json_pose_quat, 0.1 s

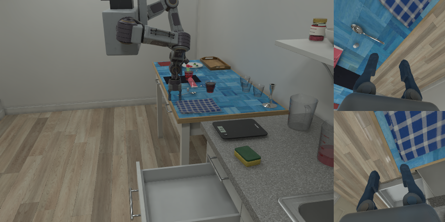R 266 9 946, 0 0 -100, 100 -1 0, 44. L 293 264 1016, 1 0 -100, -87 -50 -1, 44. Base. Camera 192 -1507 1546, 2 91 -41, 100 -2 -1
{"right": {"position": [0.266, 0.009, 0.946], "rotation": [0.000, 0.710, 0.704, 0.000], "gripper": 0.044}, "left": {"position": [0.293, 0.264, 1.016], "rotation": [0.003, -0.866, 0.500, -0.003], "gripper": 0.044}, "base": [0.000, 0.000, 0.000]}

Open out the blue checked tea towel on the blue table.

{"right": {"position": [0.266, 0.008, 0.946]}, "left": {"position": [0.292, 0.264, 1.016]}, "base": [0.016, 0.049, 0.051]}
